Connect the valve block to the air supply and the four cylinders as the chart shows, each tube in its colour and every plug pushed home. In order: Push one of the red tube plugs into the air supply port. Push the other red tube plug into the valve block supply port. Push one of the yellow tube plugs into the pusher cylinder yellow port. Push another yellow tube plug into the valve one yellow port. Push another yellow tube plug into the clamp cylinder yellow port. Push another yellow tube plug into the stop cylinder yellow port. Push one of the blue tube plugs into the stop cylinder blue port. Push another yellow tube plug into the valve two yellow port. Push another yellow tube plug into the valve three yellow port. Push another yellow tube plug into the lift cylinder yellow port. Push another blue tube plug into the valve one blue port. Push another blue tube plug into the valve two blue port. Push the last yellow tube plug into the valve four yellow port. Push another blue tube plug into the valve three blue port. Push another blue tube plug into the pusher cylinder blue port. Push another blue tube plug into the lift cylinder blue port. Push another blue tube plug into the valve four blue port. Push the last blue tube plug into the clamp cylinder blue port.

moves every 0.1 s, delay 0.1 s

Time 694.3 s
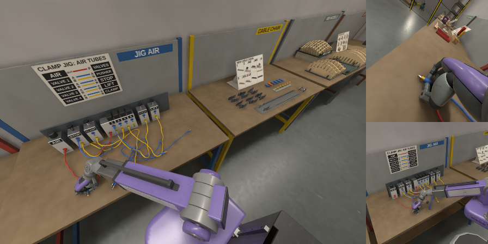C547 R363711309500600492409497459000t517536602i519558603m506533581r492530573l484531564e410655319

R502481504500503500500m500499496r500499496l500499496
R504471508500508499500m500499496r500499496
R507467514500515498500i504483488m500499496r500499496l500500498
R510468521500522497500m500499496r500499496l501501498
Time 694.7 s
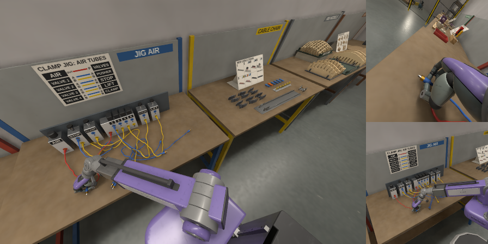C547 R364704310500600492406498465000t517536603i519559604m507532576r492529569l483530560e412648319

R513472526500527496500
R514474527499529496500i504484489m500500497r500500496l500501499
R515475527499530495500
R515476528499530495500
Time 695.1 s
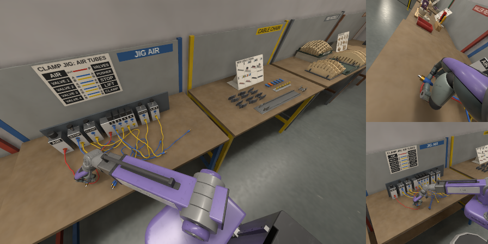C547 R368694320503600490400502498000t517536603i519559604m507531572r492528566l483531557e419638319

R514480529499530496500m500501498r500501497
R514485528498530496500
R514491528497530496500
R514495528497530496500
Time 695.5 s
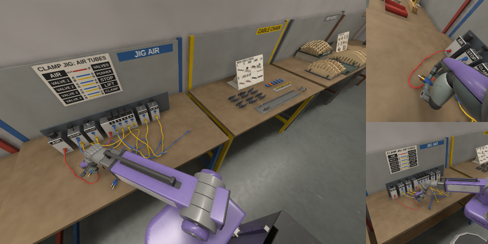C547 R374687330504599486407509536000t517536603i519559604m507532570r492529564l483531557e422632320

R513498529497530497500
R513499529497530497500
R514500528496530497500
R515501527496530497500
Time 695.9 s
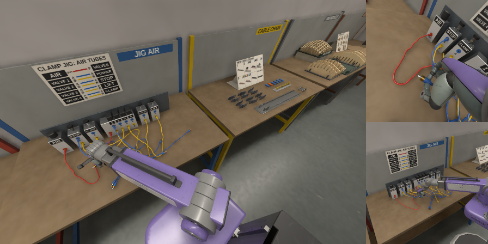C547 R378686340501598480428515568000t517536603i519559604m507532570r492529564l483531557e423631323

R515501527496530498500
R514500527496530498500
R514499528496530499500
R514499528496530499500
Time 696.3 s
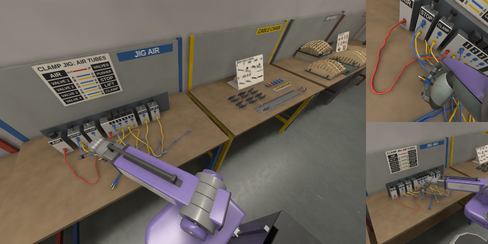C547 R383687350495597475459521589000t517536603i519559604m507532570r492529564l483531557e423631328

R514499528496530500500
R513499527496530500500
R513498527496529500500
R513498527496529501500
